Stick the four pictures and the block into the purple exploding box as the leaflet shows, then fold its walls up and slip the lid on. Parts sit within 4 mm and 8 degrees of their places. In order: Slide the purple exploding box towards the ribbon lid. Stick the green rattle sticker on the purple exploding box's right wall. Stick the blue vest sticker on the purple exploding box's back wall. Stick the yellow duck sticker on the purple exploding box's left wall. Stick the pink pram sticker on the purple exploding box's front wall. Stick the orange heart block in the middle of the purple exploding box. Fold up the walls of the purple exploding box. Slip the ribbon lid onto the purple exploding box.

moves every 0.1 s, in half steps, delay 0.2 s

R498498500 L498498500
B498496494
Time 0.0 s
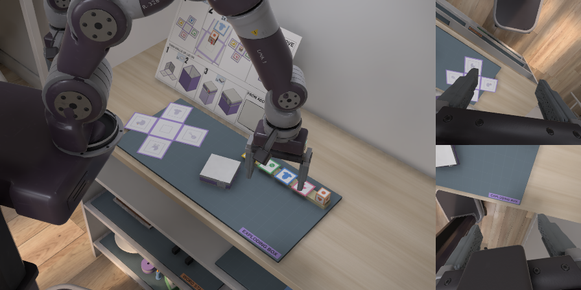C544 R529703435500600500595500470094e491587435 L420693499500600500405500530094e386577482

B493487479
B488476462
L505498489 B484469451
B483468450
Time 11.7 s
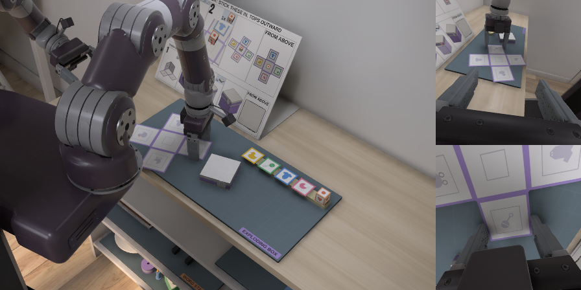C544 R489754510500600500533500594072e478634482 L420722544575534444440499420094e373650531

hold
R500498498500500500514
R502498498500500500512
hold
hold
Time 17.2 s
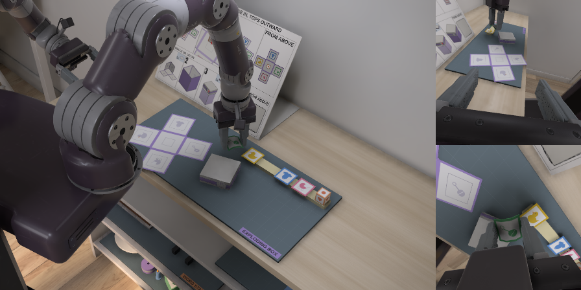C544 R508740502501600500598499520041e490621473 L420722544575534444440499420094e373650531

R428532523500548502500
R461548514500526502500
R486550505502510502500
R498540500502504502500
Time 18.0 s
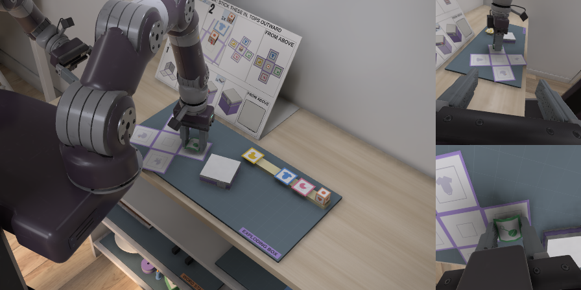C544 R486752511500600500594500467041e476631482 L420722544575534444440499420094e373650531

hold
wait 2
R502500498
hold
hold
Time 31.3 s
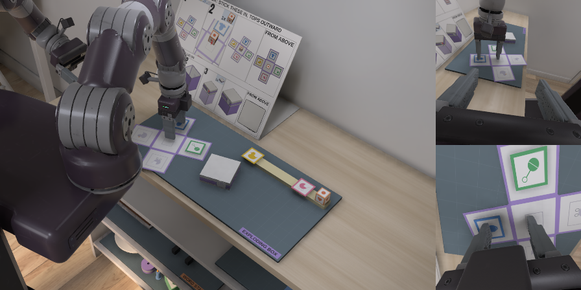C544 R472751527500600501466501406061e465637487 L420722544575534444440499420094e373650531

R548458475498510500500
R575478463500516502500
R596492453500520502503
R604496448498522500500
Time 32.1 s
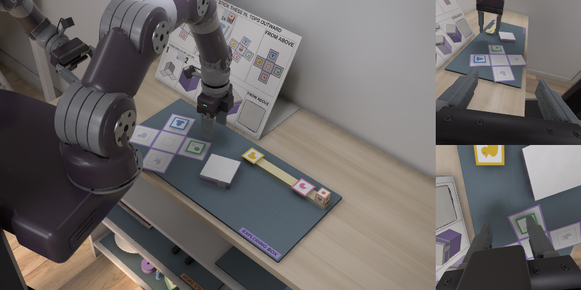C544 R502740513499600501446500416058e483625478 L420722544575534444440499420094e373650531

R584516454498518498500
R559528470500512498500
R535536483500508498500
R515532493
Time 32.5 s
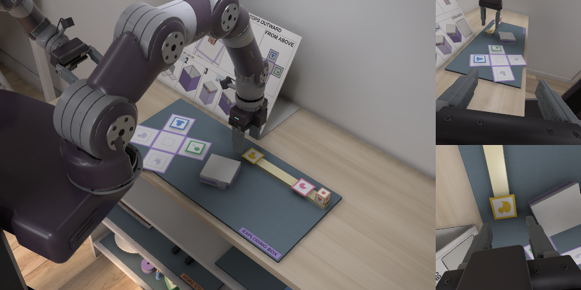C544 R521743502500600500434500425058e496627471 L420722544575534444440499420094e373650531

R504522496
R500510498
R500502498
hold
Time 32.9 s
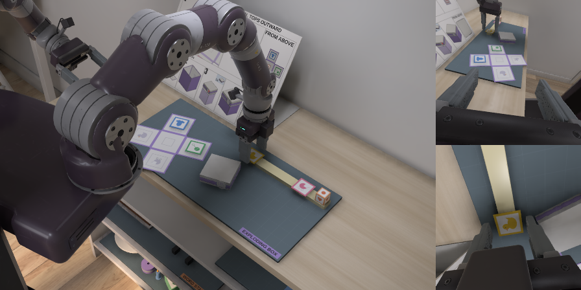C544 R524749501500600499432500426058e499634470 L420722544575534444440499420094e373650531

hold
hold
hold
R498498500
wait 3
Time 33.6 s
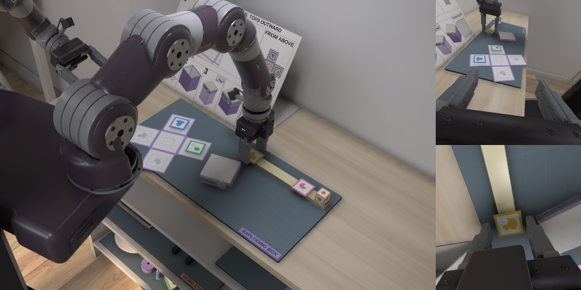C544 R524749501500600500432500426058e499634470 L420722544575534444440499420094e373650531

R501500494
R501502490
R499504492
R500506496
hold
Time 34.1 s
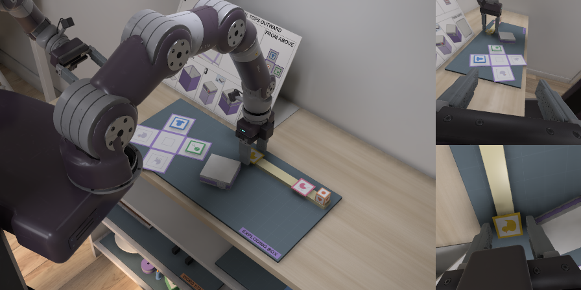C544 R524750500500600500432500426058e499635470 L420722544575534444440499420094e373650531

R500502498
hold
hold
R500498498500500500482
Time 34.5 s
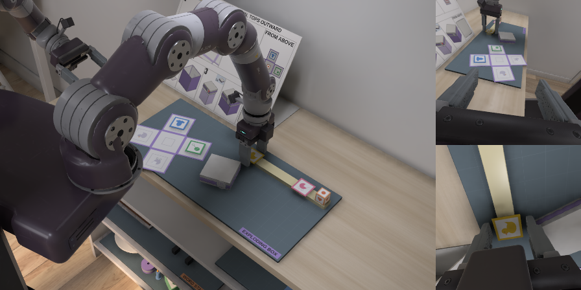C544 R524751500500600500432500426058e499636470 L420722544575534444440499420094e373650531

hold
R498498496
hold
R500496498
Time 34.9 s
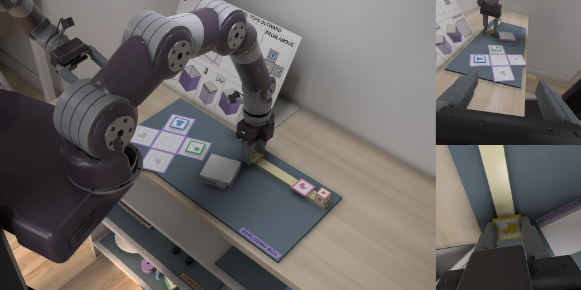C544 R524751500500600500432500426040e499636470 L420722544575534444440499420094e373650531

R500486498
R498472498500498500500
R490458503500492500500
R476452506500482500500
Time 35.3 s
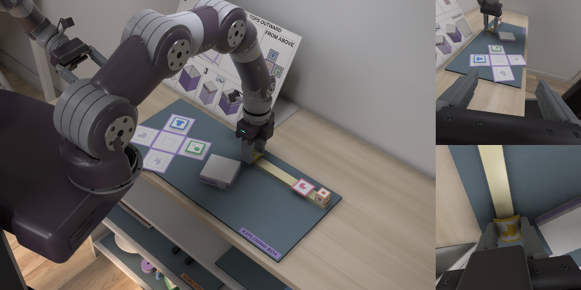C544 R524749500500600500432500426040e499635470 L420722544575534444440499420094e373650531

R445462515500460500500
R414478524500436502500
R394490530500422502500
R387496533500414500500
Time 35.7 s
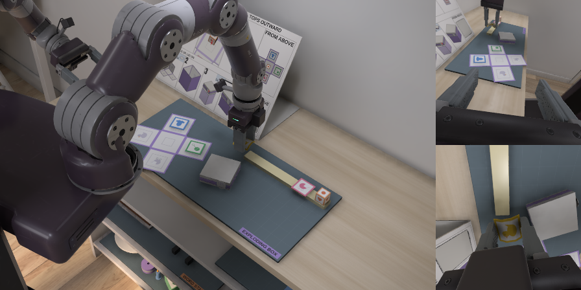C544 R516741503501600500451500413040e495626471 L420722543575534444440499420094e373650531

R383498535500412500500
R385500537500412502500
R385502535500412502500
R383504533500410502500
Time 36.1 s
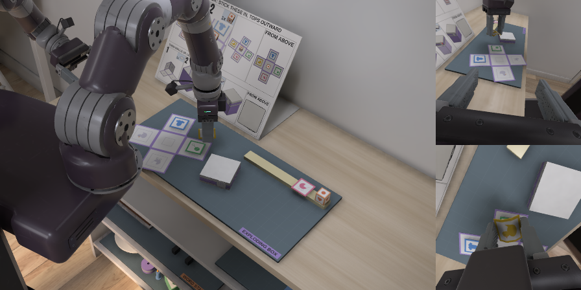C544 R491740511501600500513500401040e480622478 L420722544575534444440499420094e373650531

R380500532500412502500
R380496530500414502500
R392506526500422502500
R414522520500436502500
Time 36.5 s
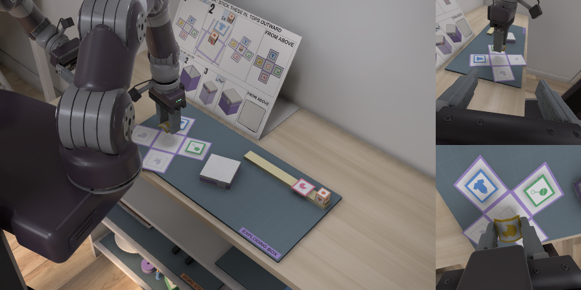C544 R466741519501600500572499430040e463623483 L420722544575534444440499420094e373650531

R447540513500458502500
R476552504500480502500
R492544501
R498526500502498502500
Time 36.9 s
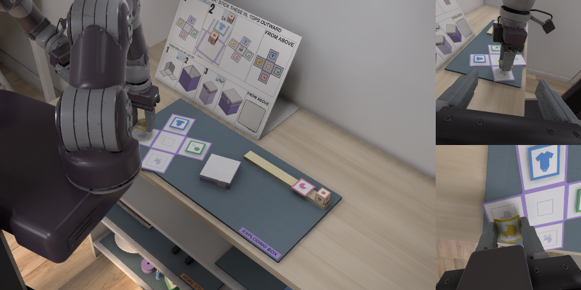C544 R450747523501600499593499464040e451629486 L420722544575534444440499420094e373650531

R500510498
hold
hold
hold
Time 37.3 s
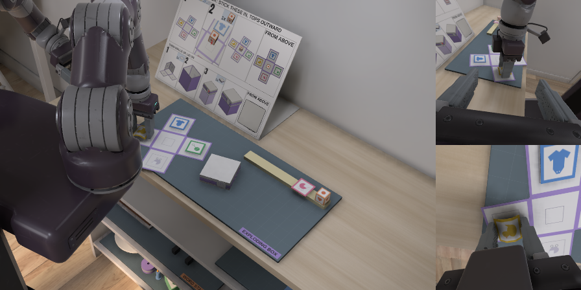C544 R449752523500600500594500466040e450635487 L420722544575534444440499420094e373650531

R502500504
R503502506
R502504502
R502506498
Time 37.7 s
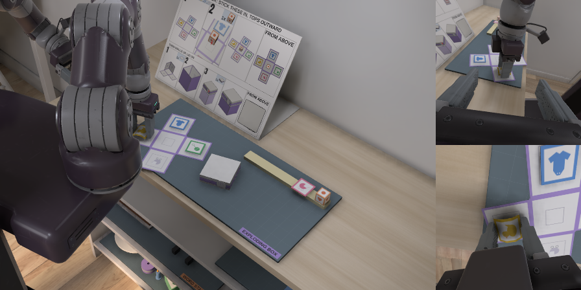C544 R450752524500600500594500466040e450635487 L420722544575534444440499420094e373650531

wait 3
R500498496500500500516
hold
hold
R502498498
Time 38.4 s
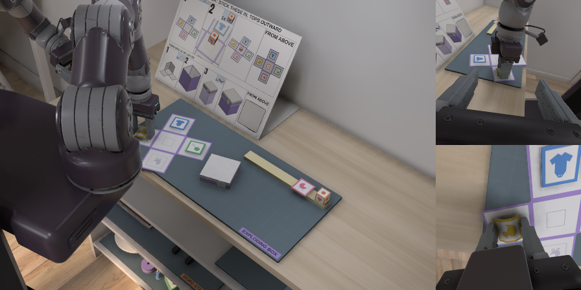C544 R450753524500600500594500466040e450636487 L420722544575534444440499420094e373650531

hold
hold
hold
hold
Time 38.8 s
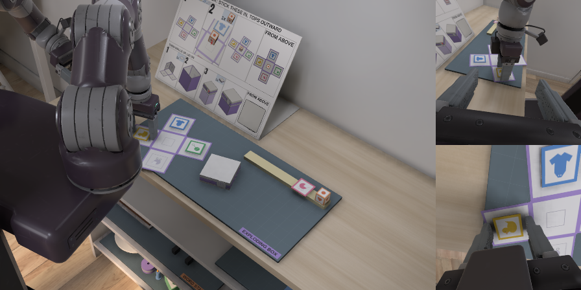C544 R450753524500600500594500466056e450636487 L420722544575534444440499420094e373650531

R500492498
R500482498
R515480491
R544488480
R548500481
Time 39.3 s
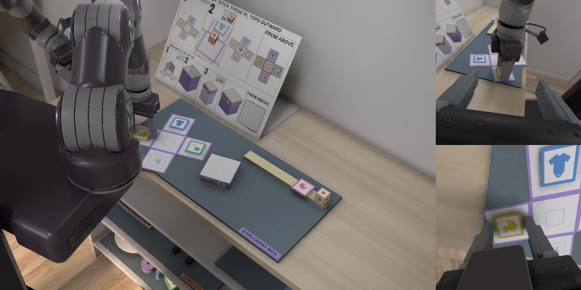C544 R450752524500600500594500466056e450635487 L420722544575534444440499420094e373650531

R527510489
R508514495
R500514498
R500508498
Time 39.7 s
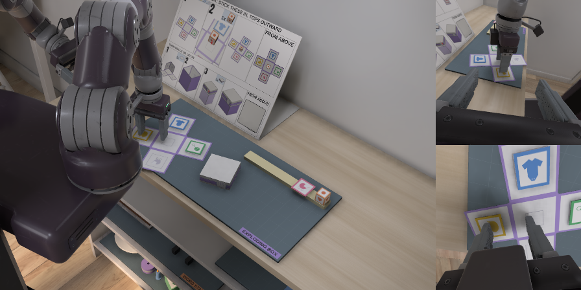C544 R457752521499600500594501466056e456634486 L420722544575534444440499420094e373650531

R500506498
hold
hold
hold
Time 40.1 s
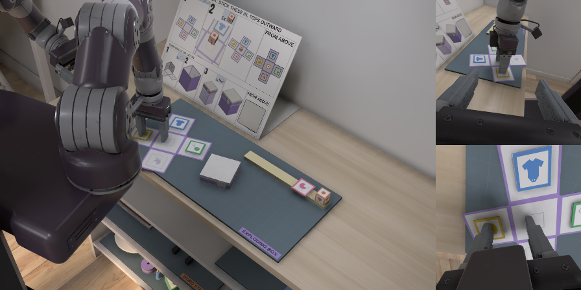C544 R457753521499600500594501466056e456635487 L420722543575534444440500420094e373650531

hold
R500496496500500498505
R500482496
R502460498
R507446493500498500497
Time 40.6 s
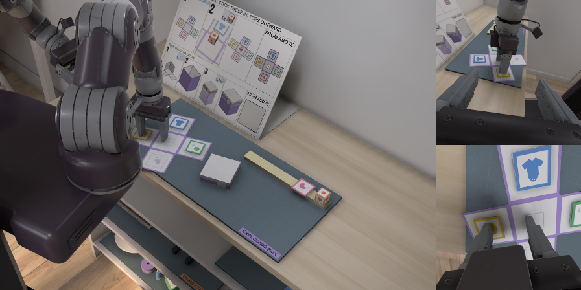C544 R457752521500600500594500466061e456635486 L420722544575534444440499420094e373651531

R525448484500492500500
R546458474500486500500
R573474463498476500500
R592490455498468500500
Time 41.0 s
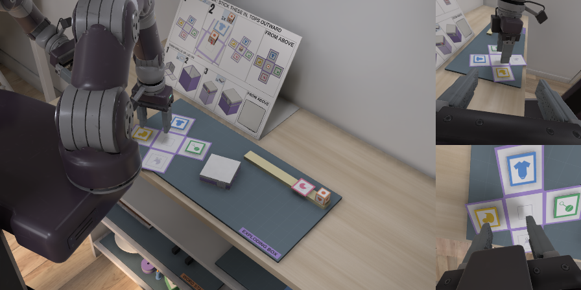C544 R461742519500600501595500470058e457625484 L420722544575534444440499420094e373650531

R602496450500466500500
R606496448500464498500
R609498447500464498500
R607498448500464498500
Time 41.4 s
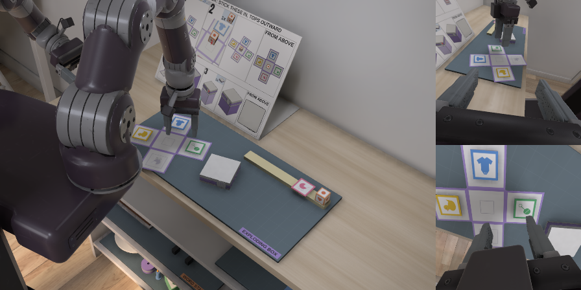C544 R481740510499600500600501493058e470620480 L420722544575534444440499420094e373650531

R607498446500464498500
R606498448498464498500
R604498448498462498500
R605500446500462498500
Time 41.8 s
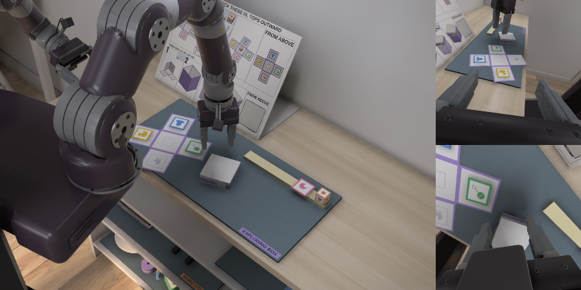C544 R504740498499600500598501521058e486619473 L420722544575534444440499420094e373650531

R605502446500464498500
R606502448500464498500
R607500448500464498500
R605500446500464498500
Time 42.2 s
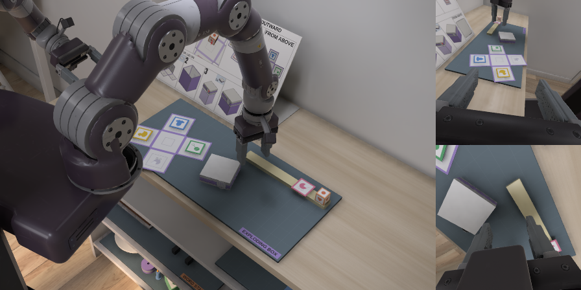C544 R526740487499600500588501547058e500621464 L420722544575534444440499420094e373650531

R600506450500466498500
R586514458500472498500
R559526468500480498500
R532536481500488498500
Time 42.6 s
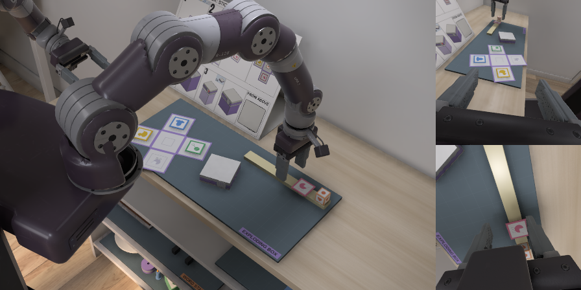C544 R548741476499600500573501568058e512627454 L420722544575534444440499420094e373650531

R515532491
R504522498500498496500
R500510500
hold
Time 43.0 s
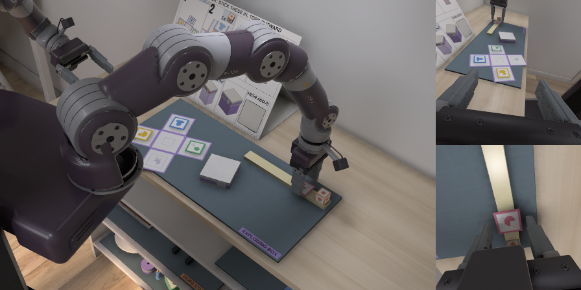C544 R555748473499600500568501574058e517636450 L421722544575534444440499420094e373650531

R498498498
hold
hold
R496500500
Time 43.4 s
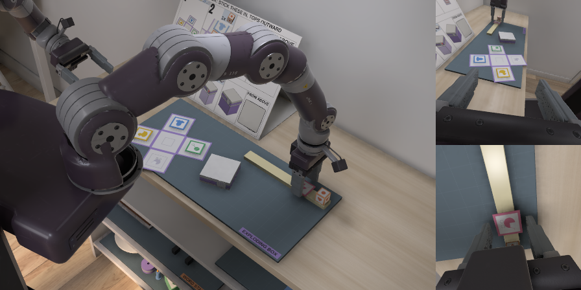C544 R554749473500600500567500574058e517637451 L420722544575534444440499420094e373650531

R494504503
R494508501
R498510498
hold
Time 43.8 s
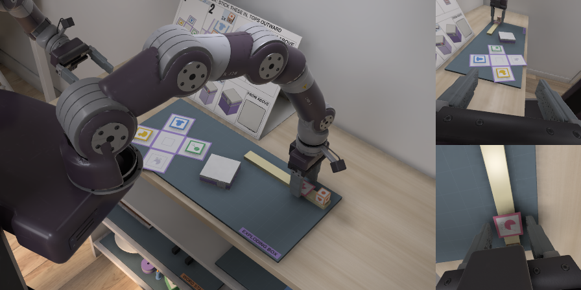C544 R554750473500600500567500574058e517637451 L420722544575534444440499420094e373650531

hold
hold
R498498498500502500482
hold
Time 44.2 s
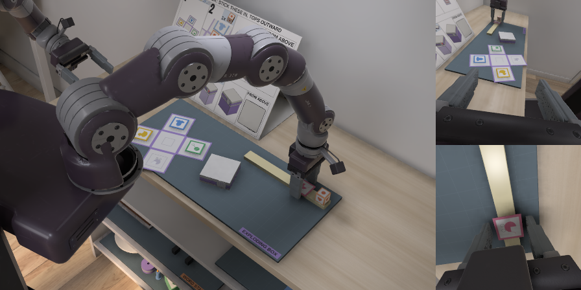C544 R554751473500600500567500574058e517639451 L421722544575534444440499420094e373650531

hold
hold
R500496500
R500486500
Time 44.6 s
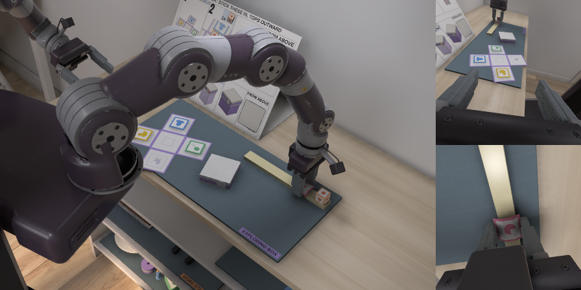C544 R554751473500600500568500573040e517639451 L421722544575534444440499420094e373650531

R498472500
R490458501500506500500
R476452502500516500500
R451460511500540500500
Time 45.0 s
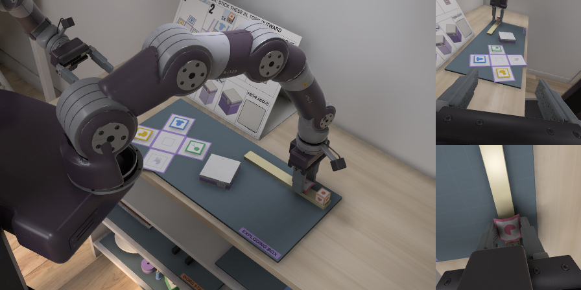C544 R554747473500600500569500573040e516636451 L421722544575534444440499420094e373650531

R423472519500564502500
R402486525500580502500
R390494527500588502500
R384498527500594502500
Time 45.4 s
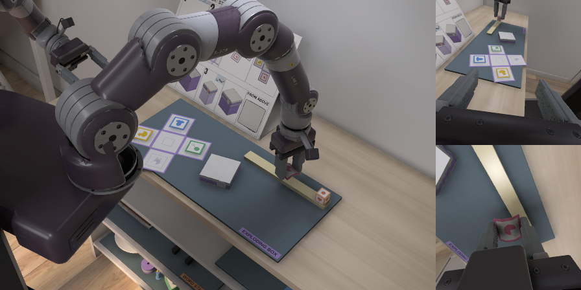C544 R541740477500600500590500544040e511625453 L420722543575534444440499420094e373650531

R386498527500596502500
R388498529500594502500
R388500531500594502500
R388500531500594502500
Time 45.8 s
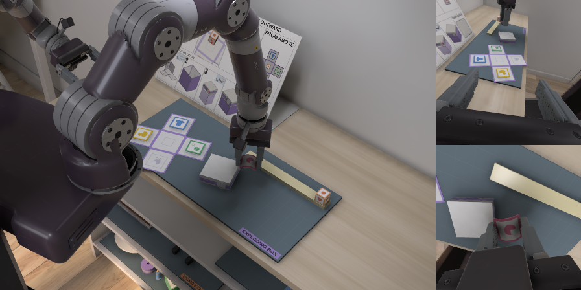C544 R517739483501600500597499475040e500619461 L420722544575534444440499420094e373650531

R390500529500592502500
R388498529500594502500
R386498529502594502500
R386500527502594502500
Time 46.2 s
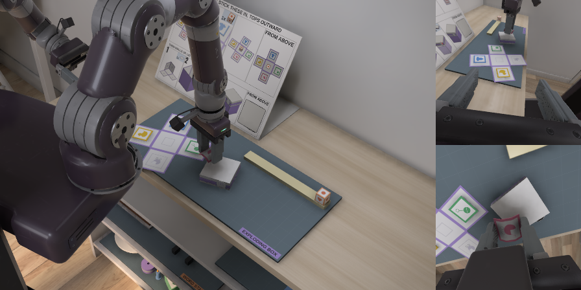C544 R493740490501600499558499418040e485616470 L420722544575534444440499420094e373650531

R390502525500592502500
R404512523500582502500
R423526517502566502500
R451542511502542502500
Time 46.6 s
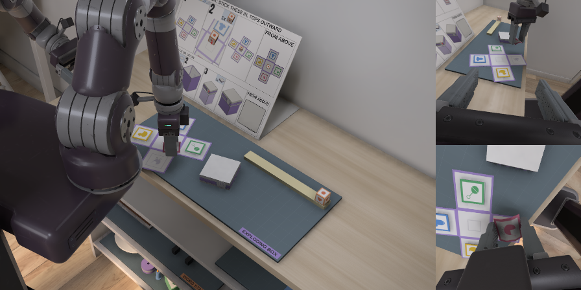C544 R470740497501600499492499400040e467615477 L420722544575534444440499420094e373650531

R476552504502520502500
R492544499
R500528496
R502512496
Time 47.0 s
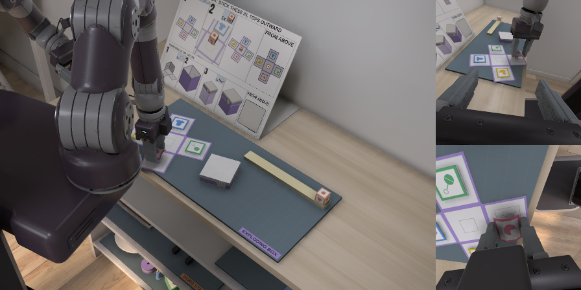C544 R461749499500600500466500406040e459623481 L420722544575534444440499420094e373650531

hold
hold
hold
R504500498500498500500
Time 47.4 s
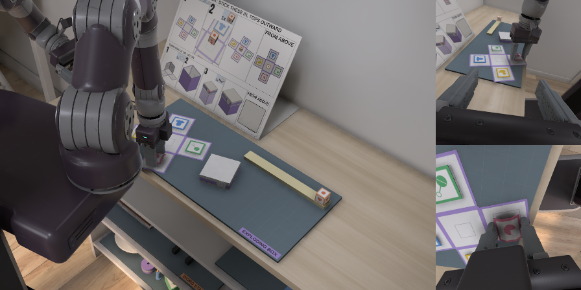C544 R461752499500600500466500406040e459627482 L420722544575534444440499420094e373650531

R506502497500496500500
R506506497
R502506496500498500500
R500504496
hold
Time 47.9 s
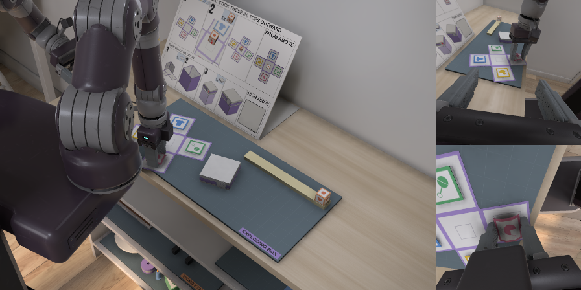C544 R462753499500600500467500405040e459628482 L420722544575534444440499420094e373650531

hold
R502498498
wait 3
R502498496
hold
hold
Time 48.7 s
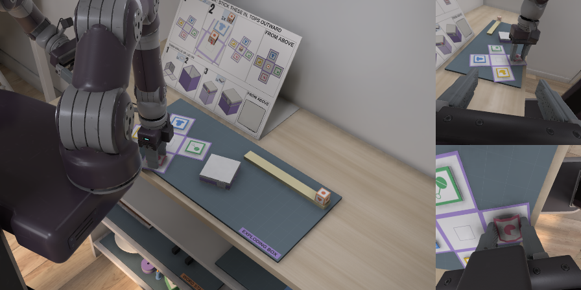C544 R462753499500600500468500405040e460628482 L420722544575534444440499420094e373650531

hold
R500500498500500500516
hold
R502498498
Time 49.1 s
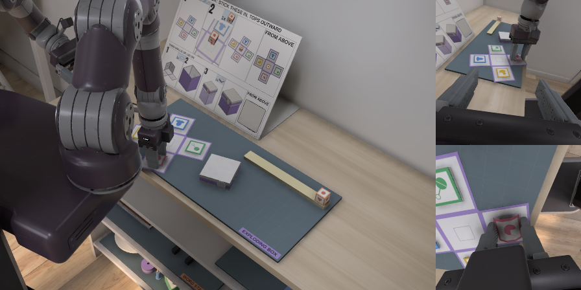C544 R462753499500600500468500405042e460628482 L420722544575534444440499420094e373650531

hold
R500492498
R500482498
R505482514
